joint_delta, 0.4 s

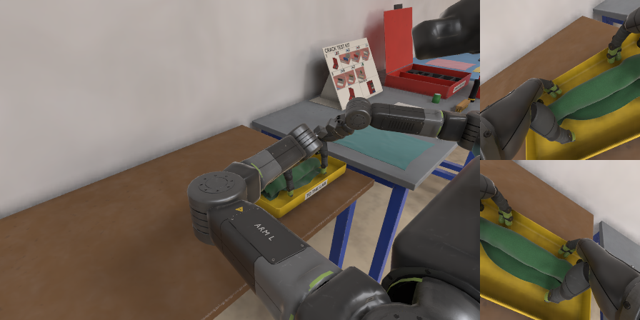R joints 79 69 -70 103 70 -56 37, 556 -333 832, 0 16 -99, 100 3 0, 85, tips 15 -3 125, 24 97 125, 7 97 126, -10 40 66, -22 39 59. L joints 94 -6 -90 76 -132 78 -89, 551 -170 828, 0 -15 -99, -100 -3 0, 84, tips 15 3 124, 24 -97 125, 6 -97 125, -10 -40 66, -22 -39 60. Torso joints 182. Base. Camera 46 420 1353, 65 -58 -50, -67 -75 0

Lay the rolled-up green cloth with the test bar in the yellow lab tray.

R504497502493505496494495t500504500i500494500m500495500r500500500l500500500 L505498505494503498496493t500494500i500507500m500505500r500500500l500500500 B500500500
